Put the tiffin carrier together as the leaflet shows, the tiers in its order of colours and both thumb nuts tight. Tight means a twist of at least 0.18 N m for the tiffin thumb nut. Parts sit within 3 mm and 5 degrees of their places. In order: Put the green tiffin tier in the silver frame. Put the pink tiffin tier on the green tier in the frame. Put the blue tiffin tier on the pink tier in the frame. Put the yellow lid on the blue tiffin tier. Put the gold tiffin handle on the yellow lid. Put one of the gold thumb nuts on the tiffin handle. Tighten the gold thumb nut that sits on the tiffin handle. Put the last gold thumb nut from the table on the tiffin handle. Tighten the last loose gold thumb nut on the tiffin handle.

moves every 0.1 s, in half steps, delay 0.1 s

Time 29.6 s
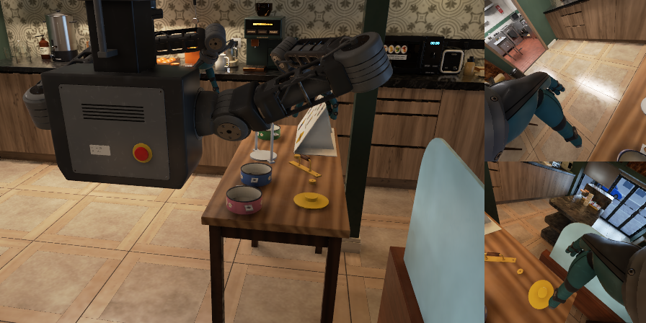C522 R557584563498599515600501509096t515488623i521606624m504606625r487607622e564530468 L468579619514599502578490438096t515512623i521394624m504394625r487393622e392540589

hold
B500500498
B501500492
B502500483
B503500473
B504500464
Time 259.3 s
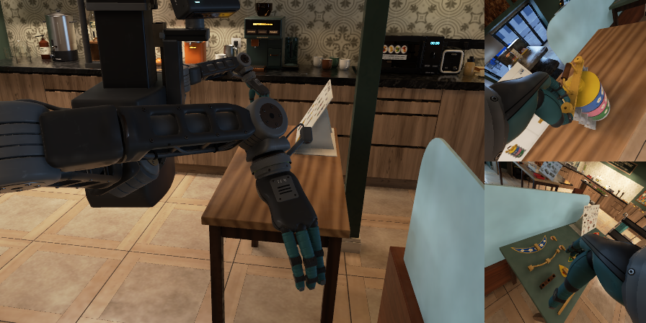C522 R524594388514599505527501404096t515488623i521606624m504606625r487607622e431540364 L519614687501600500418501557021t515470624i523434625m505435625r490457556e438572642

L500494498500494502500t500495499i500502500m500502500
L500490498500482500500t500499500i500501500m500501500
L500490498502446500500t500502500i500498500m500498500
L498494500502410502500t501503500i500495500m500496500
L497498497500396500500m500496500e408466480
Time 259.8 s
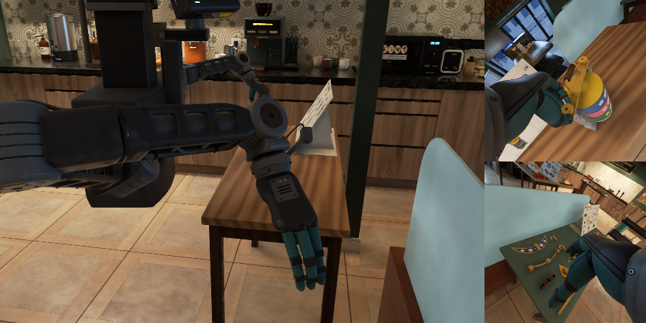C522 R524594388514599505527501404096t515488623i521606624m504606625r487607622e431540364 L519612687500600500403500526025t514473624i523432625m505433625r490457556e428569641

L497500497500400498500i500499500
L498500498500406498500t500502500m500499500r500501502
L500498500500412498500t500502500i500501500m500499500r500501505
L500498498500416498500t500502500i500499500r500501505e488456487
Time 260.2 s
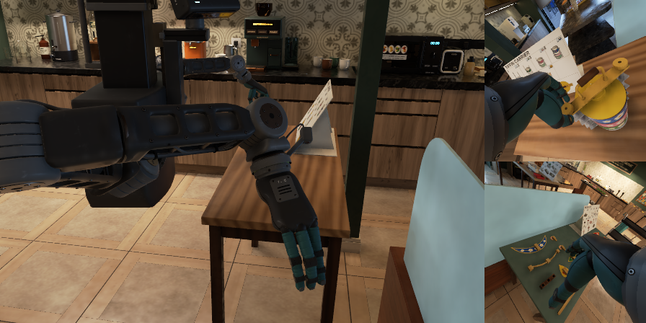C522 R524594388514599505527501404096t515488623i521606624m504606625r487607622e431540364 L519612687500600500408500461030t515476624i523431625m506431625r490458558e417560637

L500498498500416500500r500501504
L502500498500416500500m501499500r500501503
L502500502500412500500e531496509
L502500502500402500500r500501502
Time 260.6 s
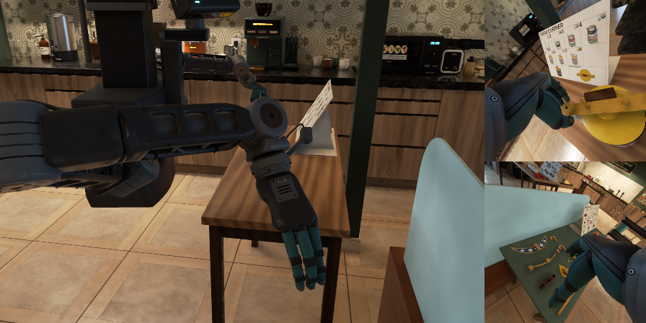C522 R524594388514599505527501404096t515488623i521606624m504606625r487607622e431540364 L519612686499600500439500421032t515477624i523430625m506430625r490459562e420554636

L504500501500398500500r500501502
L504506501502430500500r500500502
L504512501502470500500r500500502
hold
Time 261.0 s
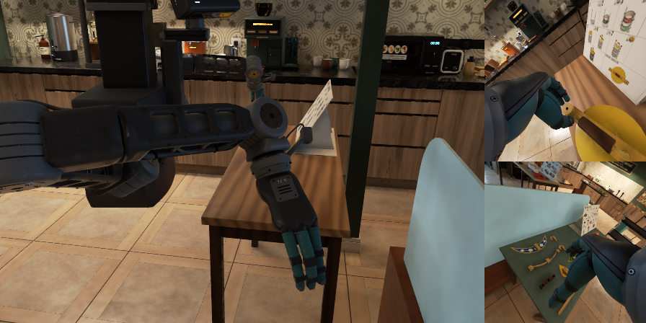C522 R524594388514599505527501404096t515488623i521606624m504606625r487607622e431540364 L520613687500600501491501400032t515477624i523430625m506429625r490460565e428558639

hold
L500500498498500500500
hold
hold
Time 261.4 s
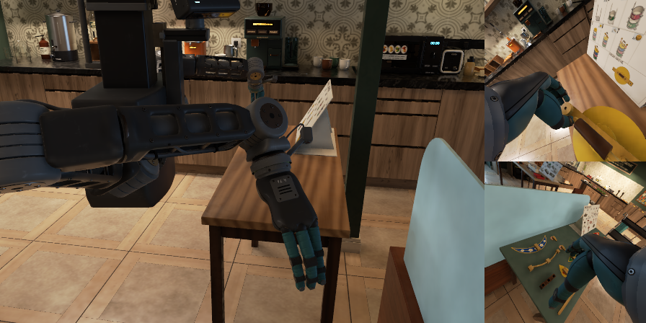C522 R524594388514599505527501404096t515488623i521606624m504606625r487607622e431540364 L520613686500600500491500400032t515477624i523430625m506429625r490460566e428558639

L502500502t500488500i500510500m500512500
hold
Lt500488500i500511500m500512500
Lt501493498i500499500m500502498
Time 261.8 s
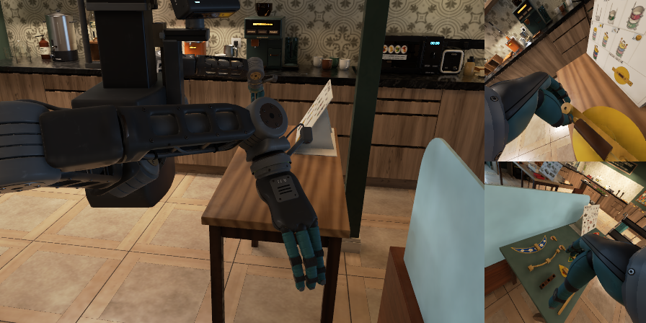C522 R524594388514599505527501404096t515488623i521606624m504606625r487607622e431540364 L520613687500600500491500400021t514473626i524436626m507436627r490460566e429558639

Lt502481493i499504498m499507495r500500498
Lt504470487i498510495m499512492r500500497
Lt504469487i498513495m499515493
Lt503469487i498515495m499517493r500500497
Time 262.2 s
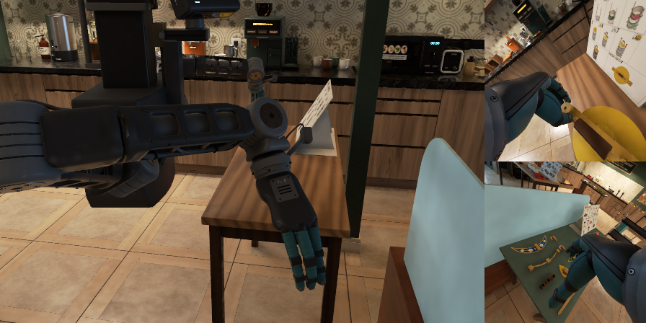C522 R524594388514599505527501404096t515488623i521606624m504606625r487607622e431540364 L520614687500600500491500400019t516470624i524436625m506435625r490460563e429558639

Lt502473489i498513496m499515494r500500497
L500500502500506500500t501478493i498510498m499512496
L500500500500520500500r500499497
L498502500500538500500i499509497
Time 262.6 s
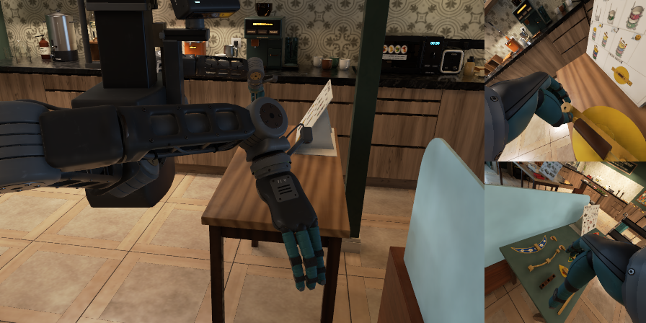C522 R524594388514599505527501404096t515488623i521606624m504606625r487607622e431540364 L520614687500600500486500401019t515470624i523436625m505436625r490460560e427558639

L498502500500558500500t501474491i499511496m500513495r500499497
L498500500500554500500t502471489i499512496m500514494
L500500500500532500500t502469487i498514495m500516493r500499498
hold
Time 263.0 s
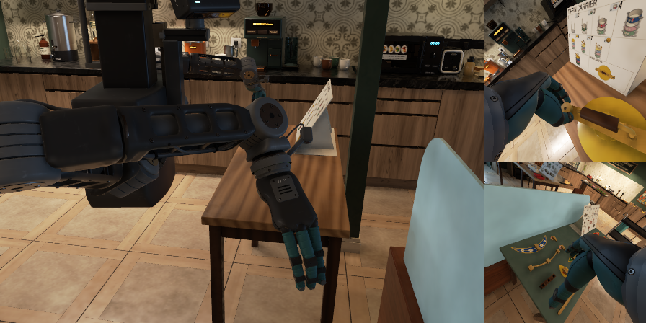C522 R524594388514599505527501404096t515488623i521606624m504606625r487607622e431540364 L520614687500600500455500411019t516470625i524436625m506436625r490458557e422555637

Lt501472489i498512496m500514494r500499499
Lt500478492i498509497m500511495r500499499
L500500500500502500500t501474490i498511496m500514494
L500500500500514500500t500478492i498509497m500512495
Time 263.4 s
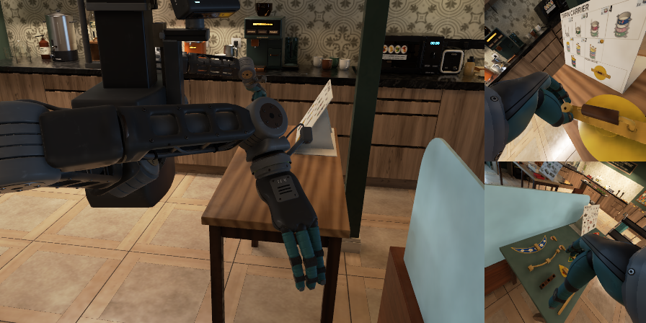C522 R524594388514599505527501404096t515488623i521606624m504606625r487607622e431540364 L520614687500600500454500411019t515470624i523436625m506435625r490457556e422555637

L500500502500528500500i499509497
L500500500500548500500
L498500500500560498500
L500498500500544498500
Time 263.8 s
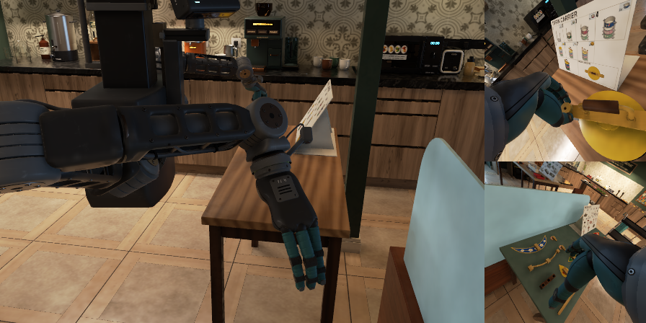C522 R524594388514599505527501404096t515488623i521606624m504606625r487607622e431540364 L520614687500600500430500428019t515470624i524436625m507435625r490457556e418555636

Lt501476491i498509497
L500500500500504500500t501478492
Lt501476491
Lt501478492
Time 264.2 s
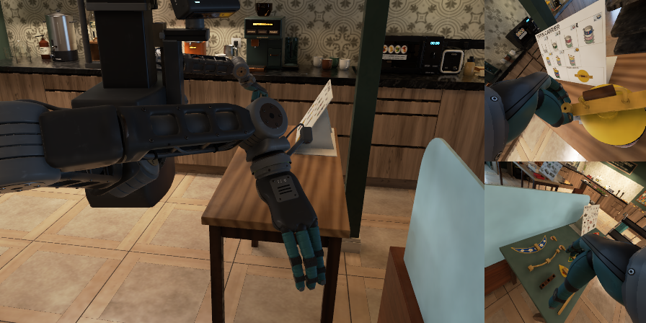C522 R524594388514599505527501404096t515488623i521606624m504606625r487607622e431540364 L520614687500600500425500434019t515470624i523436625m507435625r490457556e418556636

Lt501476492i499510497
L500500500500508500500t501472489i499512496m499515494
L500500500500520500500t502469488i498513496m498516493
L500500500500538500500t501472490i498512497m499515494
L500500500500558500500t501478492i498509497m499512495
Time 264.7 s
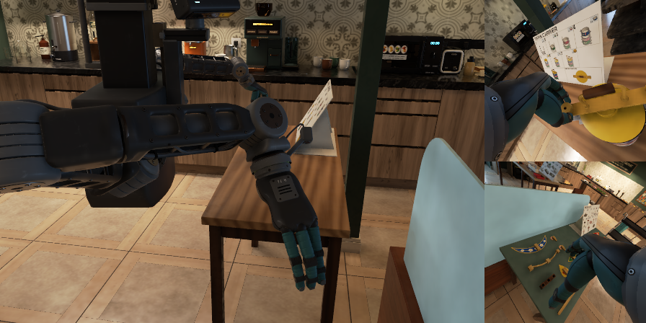C522 R524594388514599505527501404096t515488623i521606624m504606625r487607622e431540364 L520614686500600500419500441019t515470624i524436625m506435625r490457556e417557636

L500500500500556500500t500477492m500513495
L500500500500532500500t500478492m499512495
Li499509497
Lt500475491i499511497m499513495
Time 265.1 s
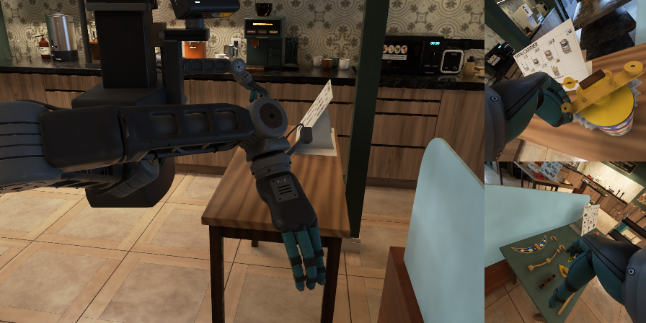C522 R524594388514599505527501404096t515488623i521606624m504606625r487607622e431540364 L519614687500600500406500467019t515470624i524436625m506435625r490457556e418561637

Lt501472489i498512496m500515494
L502500500500502500500t501469488i498514496m500516493
L500500502500514500500
L500500502500530500500
L500500502500550500500
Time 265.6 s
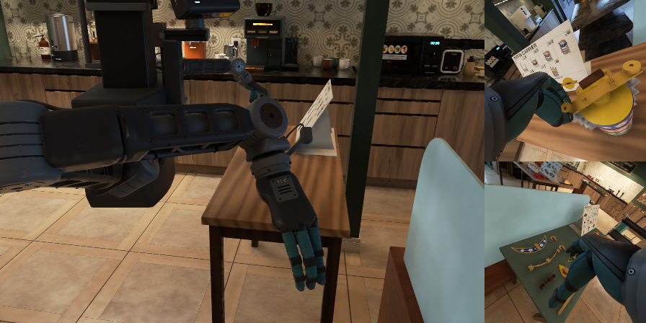C522 R524594388514599505527501404096t515488623i521606624m504606625r487607622e431540364 L519614687500600500403500476019t516470624i524436625m507436625r490457556e418563638

L500500502500560500500
L500500500500544500500
L500500500500520500500
Lt497470487i497514495
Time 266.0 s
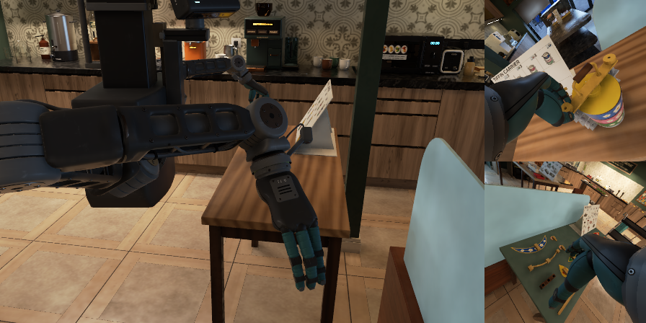C522 R524594388514599505527501404096t515488623i521606624m504606625r487607622e431540364 L519613687501600500400501504019t518470624i524436625m506436625r490457556e423567640

hold
hold
L500500500500514500500
L502500500500530500500
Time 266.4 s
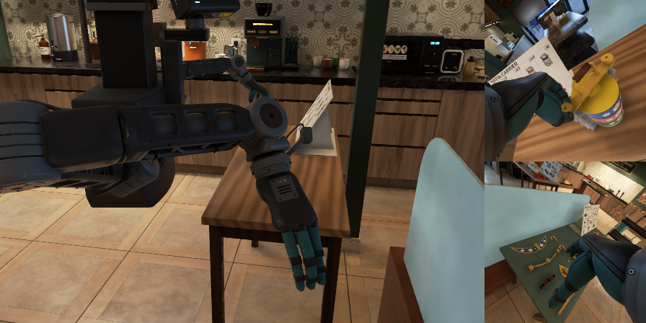C522 R524594388514599505527501404096t515488623i521606624m504606625r487607622e431540364 L519614687501600500401501511019t517470624i523435625m506436625r490457556e423567640

L502500500500550500500
L502500500500560500500
L500500498500546500500t497471488i498516494m499514494
hold
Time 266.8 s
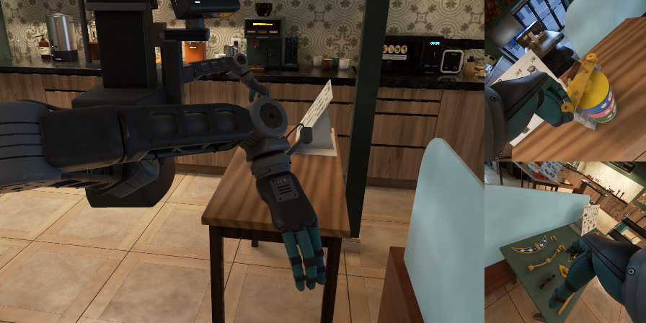C522 R524594388514599505527501404096t515488623i521606624m504606625r487607622e431540364 L519614688501600500409501540018t517469624i523435625m506437625r490457556e432570642

hold
hold
hold
L500500498500512500500
L503500497500522500500t496471488m501513494
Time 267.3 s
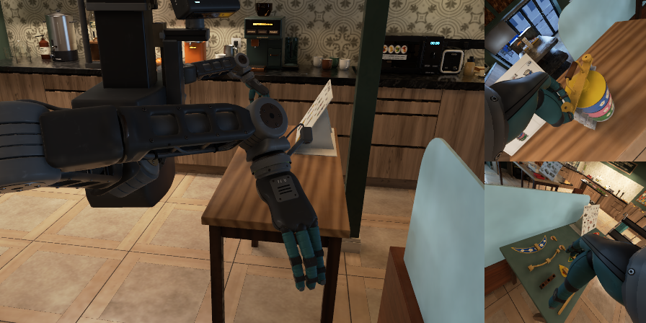C522 R524594388514599505527501404096t515488623i521606624m504606625r487607622e431540364 L519614687501600500410501544018t516469624i523435625m505438625r490457556e433571642

L503500497500528500500
L501500496500526500500
L501500496500518500500
Lt494471488
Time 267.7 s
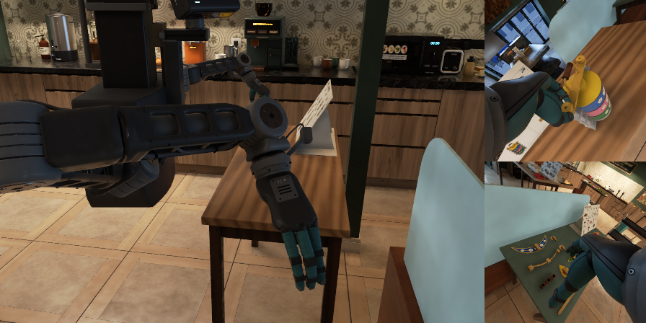C522 R524594388514599505527501404096t515488623i521606624m504606625r487607622e431540364 L520614687501600500419501558018t516470624i523435625m505438625r490457556e439572642

hold
hold
L499494494500496502500t496485495i499508498m501506497
L500488492500484502500t501500500i500500501m500501500
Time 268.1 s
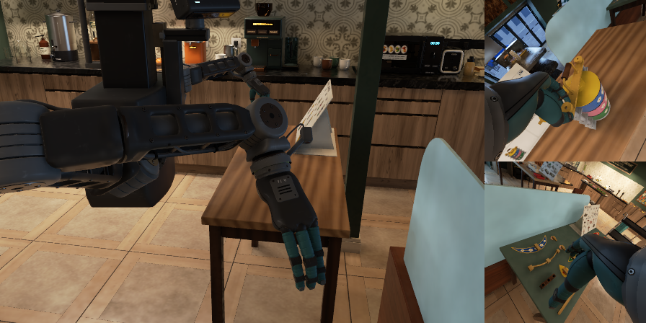C522 R524594388514599505527501404096t515488623i521606624m504606625r487607622e431540364 L520613687501600500418500558018t516470624i523435625m505438625r490457556e439572642

L499490494500446500500t501502500i500498500m500498500
L498494498500410500500t500503500i500496500m500496500
L496498499500396500500t500505499i500493499m500492499r500501502e404470479
L498500498500400498500i500496500m500492500r500502506
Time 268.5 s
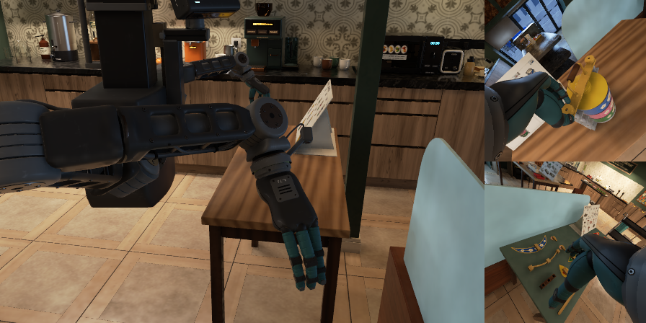C522 R524594388514599505527501404096t515488623i521606624m504606625r487607622e431540364 L519612686499600500402499520025t516474625i523433625m505434625r490457556e424567640

L500498498500408498500t499504500i500498500m501494500r500502508
L500498500500414498500t500501500m501498500r500502506
L502498500500418498500m501501500r500501505
L504502499500436498500t500499500
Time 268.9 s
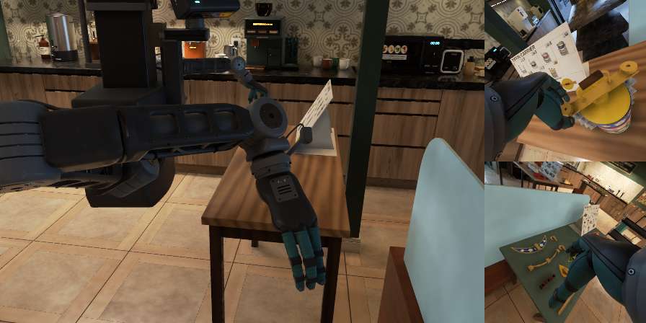C522 R524594388514599505527501404096t515488623i521606624m504606625r487607622e431540364 L519612686499600500410500457035t515478624i523429625m506428625r490460563e417558636

L504508499500466498500
L502510500
L500506500500498500500
hold
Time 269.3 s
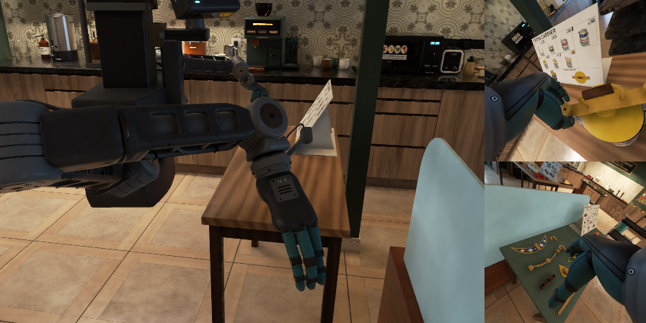C522 R524594388514599505527501404096t515488623i521606624m504606625r487607622e431540364 L520614686500600501421501438033t515478624i523429625m506429625r490460566e417556636

hold
hold
L498500502t500495500i500505500m500505500
Lt500488500i500511500m500512500
L497500503i500512500
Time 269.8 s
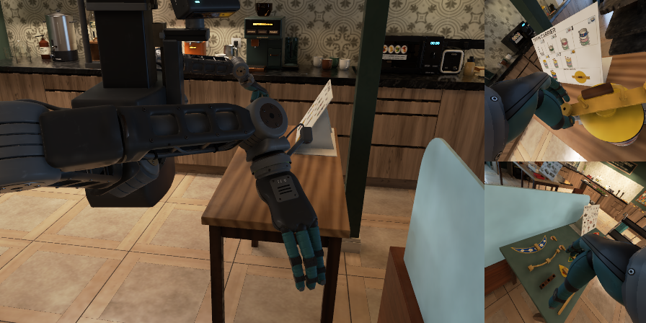C522 R524594388514599505527501404096t515488623i521606624m504606625r487607622e431540364 L520614686500600501421500438029t515475624i523432625m506431625r490460566e417556636

Lt500494500i500505500m500502500
Lt500490496i499502498m499504497r500500499
Lt502478491i498507496m499509494r500500497
Lt502475490i498510496m499512494
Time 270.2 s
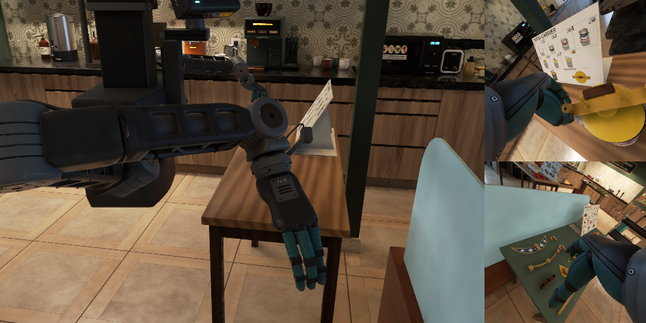C522 R524594388514599505527501404096t515488623i521606624m504606625r487607622e431540364 L520614686500600501421500438021t516471624i524436625m506434625r490460565e417556636

Lt501482494i499508497m500510496r500500497
Lt501481494i499510497m500511496r500500497
L500498500500508500500t501480493i499511497m500512496
L498500500500520500500t501479493r500500497
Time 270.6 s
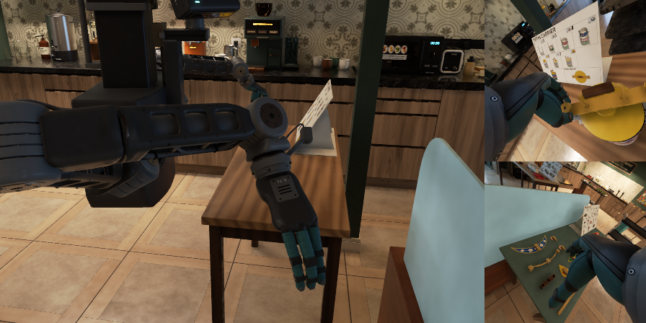C522 R524594388514599505527501404096t515488623i521606624m504606625r487607622e431540364 L520614686500600501420500440019t516470624i524437625m506435625r490460561e417556636

L498500500500538500500
L498500500500558500500r500499497
L500500498500556500500t499476491i498513496m499513495
L500500498500532500500t497474490i497515495m499513495r500499498
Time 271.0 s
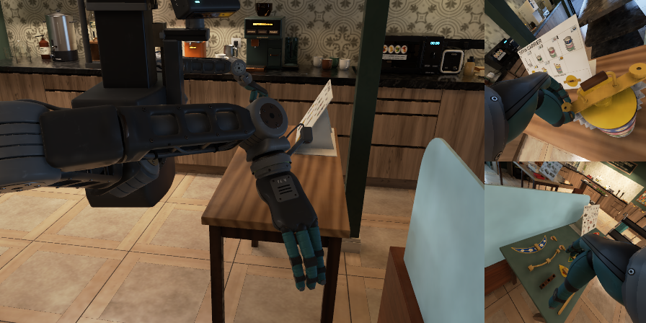C522 R524594388514599505527501404096t515488623i521606624m504606625r487607622e431540364 L519614686500600501404501471017t520469624i524437625m505436625r490459557e417561637

Lt496473488i497516494m500513494r500499499
Lt495473489i497515495r500499499
Lt495474489r500499499
L500500500500502500500
L498500500500514500500
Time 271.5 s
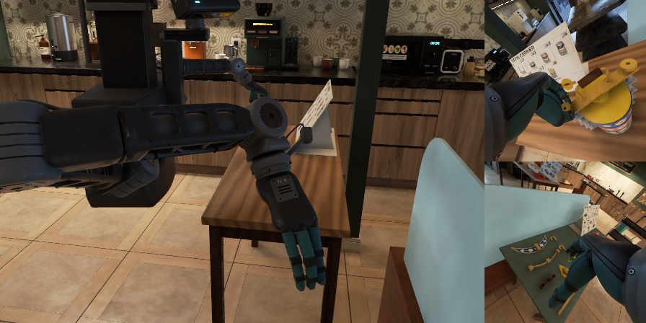C522 R524594388514599505527501404096t515488623i521606624m504606625r487607622e431540364 L519614686500600501404501473017t520468624i524437625m506436625r490458556e418562637

L498500502500530500500t493474489r500499500
L498502502500550500500
L498502502500560502500
L498500502500546500500t490474489
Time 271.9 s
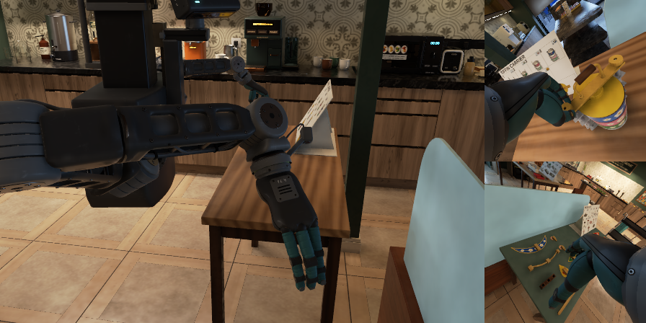C522 R524594388514599505527501404096t515488623i521606624m504606625r487607622e431540364 L519614686501600501400501506015t524467623i523437625m505436625r490457556e421566639

L498500500t487475489
hold
Lt489476489i499510496m500514494
Li499506497m500517493
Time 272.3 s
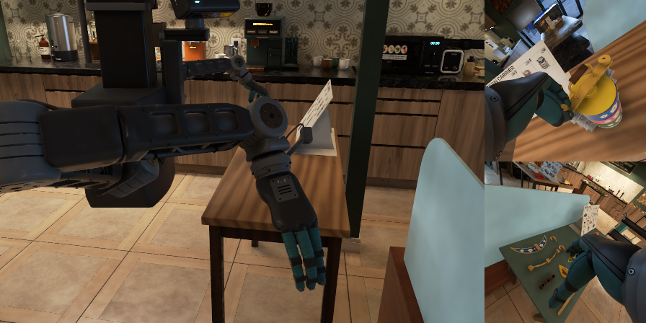C522 R524594388514599505527501404096t515488623i521606624m504606625r487607622e431540364 L519614686501600500401501511012t517466623i523444624m506434625r490457556e423567640

hold
Lt496478491i499503499m499517493
L500494510500496502500t496489496i500502499m499508497
L502488517500490502500t500501500i501500500m499500500
L502486519500468500500t500502500i500498500m500498500
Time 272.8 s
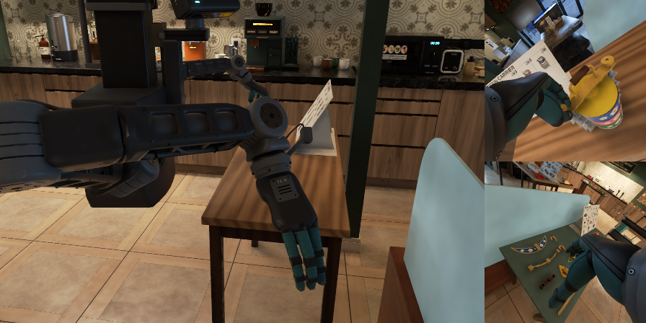C522 R524594388514599505527501404096t515488623i521606624m504606625r487607622e431540364 L519614686500600500400500509013t517466623i523443623m507433625r490457556e423567640

L501488515502438500500t500504500i500496500m500496500
L498492508502418500500t499507500i500490501m500494499r500501503
L497496503502414500500t498509501i500489501m500495499r500501505e471456483
L498498500500416498500i499489501m500497500r500501505
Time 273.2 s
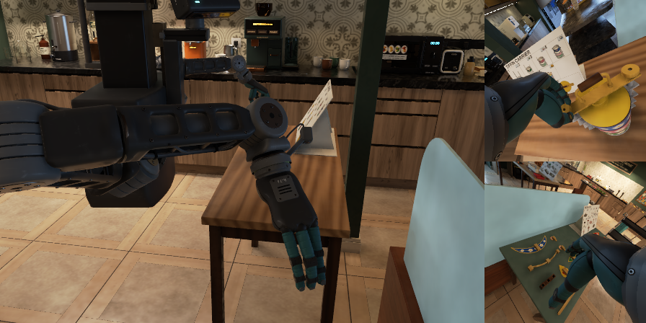C522 R524594388514599505527501404096t515488623i521606624m504606625r487607622e431540364 L519612688499600500405500467026t516472623i524435624m507428625r490457557e418560637

L500498498500418498500t499503501i499492501m500502501r500501505
L500500498500416500500i500498501r500501505
L502500498500414500500i500502500r500502504
L502500498500406500500
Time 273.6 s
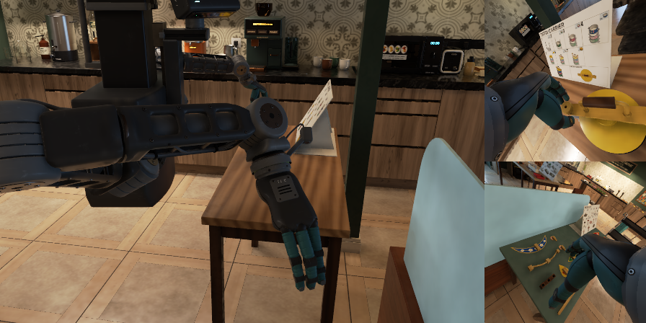C522 R524594388514599505527501404096t515488623i521606624m504606625r487607622e431540364 L519612688499600500445500416035t515477624i523427626m507427626r490459565e420554636

L502500500500408500500i500502500m499502499e551520517
L502506498500440500500r500500501
L502512498500476500500
Li500502500
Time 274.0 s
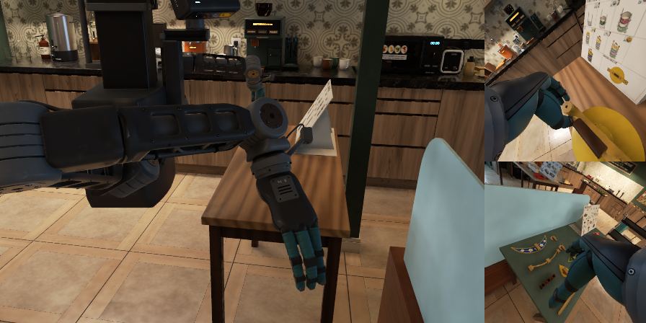C522 R524594388514599505527501404096t515488623i521606624m504606625r487607622e431540364 L520613688500600500486500401033t515477624i524428626m506429625r490460566e428557639

hold
L500500498500500500500
Lm501500500
Lt500499500i500503499
L501502504t500488500i500502499
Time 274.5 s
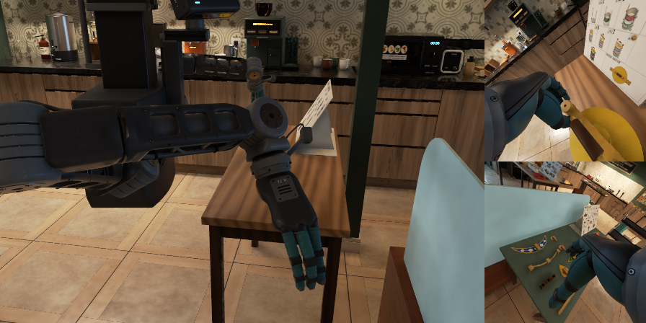C522 R524594388514599505527501404096t515488623i521606624m504606625r487607622e431540364 L520613688500600500486500401033t515477624i524428626m506429625r490460566e428557639

L504502511
L504500511t500488500i500500501
Lt501495498i500504500m499505499r500500499
Lt502483493i499510498m499510497r500500497
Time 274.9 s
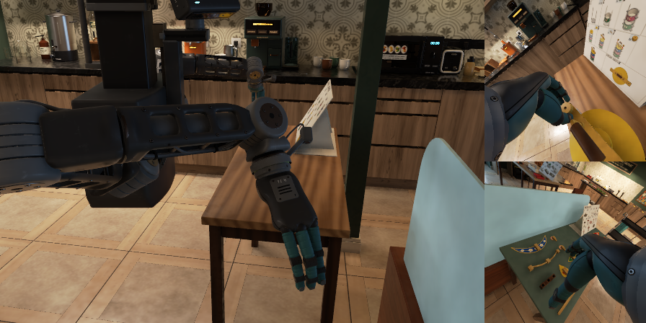C522 R524594388514599505527501404096t515488623i521606624m504606625r487607622e431540364 L520613689500600500486500401026t514471626i524430626m507429625r490460566e429557639

Lt504473488i498515496m499515495
Lt504471488i498513496r500500497
Lt504471488i498513496m500512496r500500497
hold
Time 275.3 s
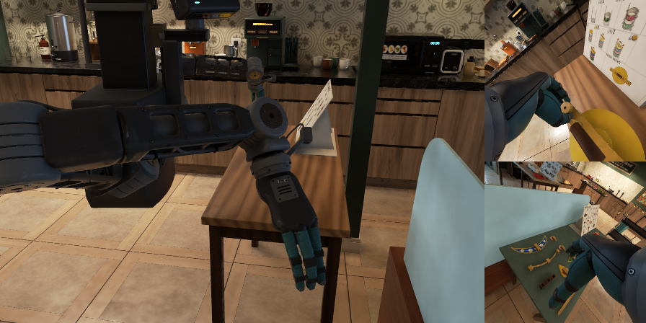C522 R524594388514599505527501404096t515488623i521606624m504606625r487607622e431540364 L520614689500600500485500401019t514469624i523435625m506435624r490460562e429557639

L501500504502502500500r500500497
L501500506502514500500r500500497
L499500506500530500500
L499500504500550500500r500499497
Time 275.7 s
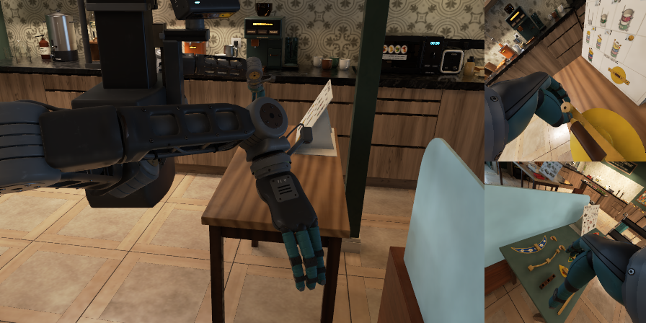C522 R524594388514599505527501404096t515488623i521606624m504606625r487607622e431540364 L520614689499600500472500404019t516469624i523435625m506435624r490460559e427556639

L500500502500560498500
L500500502500542498500
L502500500500518498500t498472488i499514496r500499499
hold
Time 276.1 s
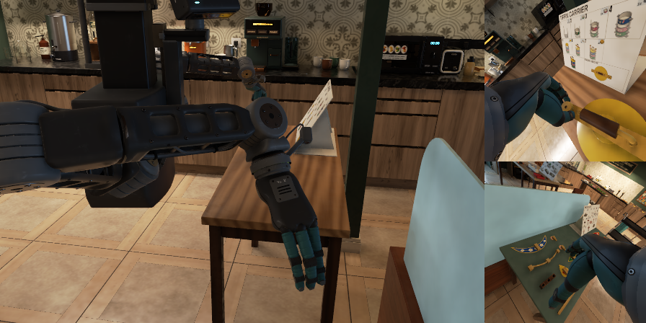C522 R524594388514599505527501404096t515488623i521606624m504606625r487607622e431540364 L520614690500600500450500413018t520468624i523434625m506437624r490459557e422555637

hold
L502500500500504500500t495473488m500509496r500499499
L502500500500514500500
L502500500500530500500
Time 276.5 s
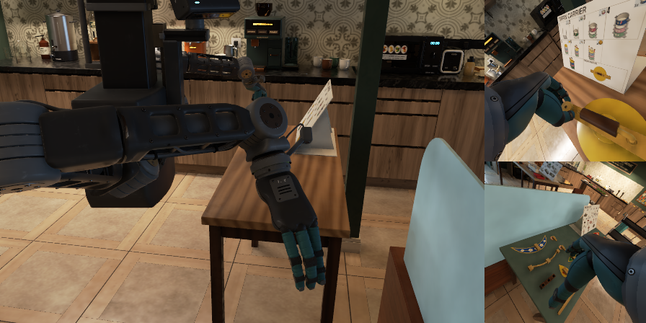C522 R524594388514599505527501404096t515488623i521606624m504606625r487607622e431540364 L520614690500600500445500416017t520468623i524434625m505436624r490457555e422555637

L502502500500550500500t494473489
L502500502500562500500
L502500500500546500500t492474489
hold
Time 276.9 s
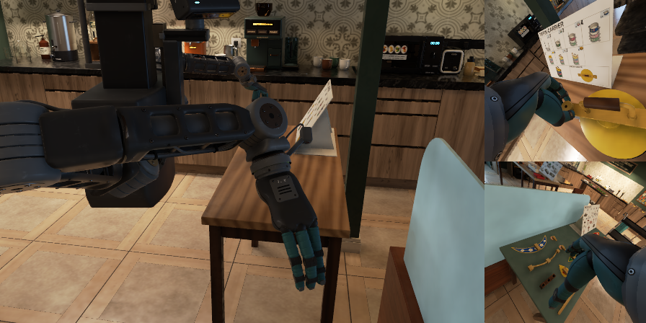C522 R524594388514599505527501404096t515488623i521606624m504606625r487607622e431540364 L520614690500600501422500437017t521467623i524433625m505437623r490457555e419556637

L502500498t490474489
hold
hold
L502498498500496500500t495487496i499508498m501504499
L502492498500492500500t501500500i500501500m500501500
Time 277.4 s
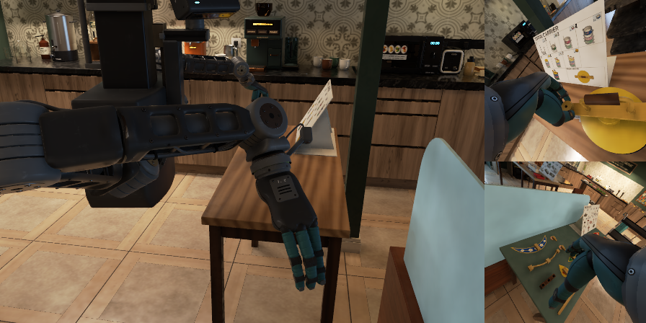C522 R524594388514599505527501404096t515488623i521606624m504606625r487607622e431540364 L520614690500600501422501437018t520468624i524433625m505437624r490457555e420556637

L500472498500494500500t500502500i500498500m500498500
L495446495t500504500i500496500m500496500
L482422480t498510500i500493500m500492500r500501503
L466416458500502500500t496509501i500496500m501493501r500502506
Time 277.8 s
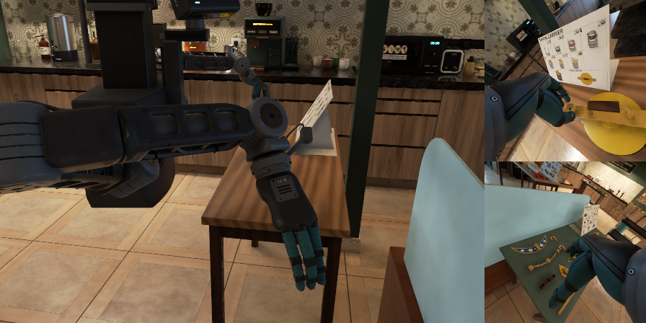C522 R524594388514599505527501404096t515488623i521606624m504606625r487607622e431540364 L518602687500600501424501435031t520474624i524427626m505430624r490458557e418554636

L458422438500504502500r500502508
L458432428500506502500t496503501
L462444422498506500500t498501500r500501504
L465452427498504500500t498501500r500500503
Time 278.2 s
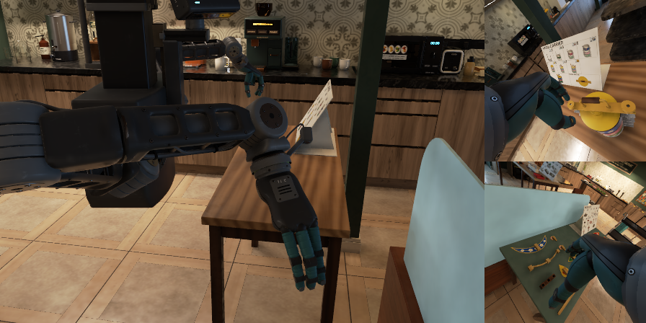C522 R524594388514599505527501404096t515488623i521606624m504606625r487607622e431540364 L510589673500600501422501438037t516479625i524427626m506428625r490460564e406549629

L469464444
L477476464
L487488483
Lm500499501
